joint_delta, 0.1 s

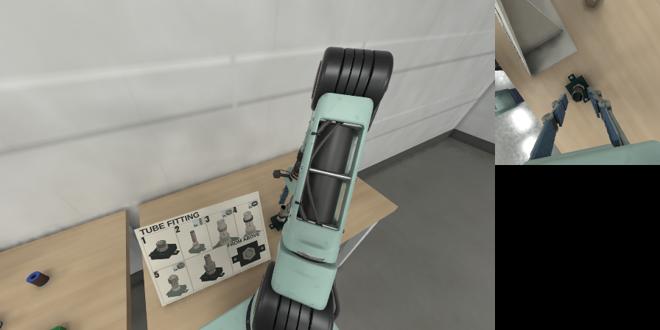R joints 47 34 2 116 14 35 -128, 353 -261 135, 6 17 -98, 95 -32 0, 48. Torso joints 444. Base. Camera -5 97 788, 67 -34 -66, -45 -89 0

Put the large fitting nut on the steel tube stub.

R485465496476489558528500 B500500500
